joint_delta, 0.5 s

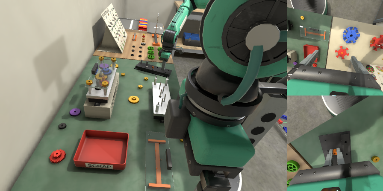R joints 61 71 -102 129 55 -67 83, 354 -322 32, 1 0 -100, 29 96 0, 12. L joints 7 98 -4 114 99 -90 23, 435 521 320, 0 0 -100, 0 100 0, 110. Torso joints 713. Base. Camera 519 657 552, -5 -79 -62, -99 -2 10

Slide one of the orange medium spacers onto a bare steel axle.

R530529528540545461486488 L502500498500500500500500 B500500500
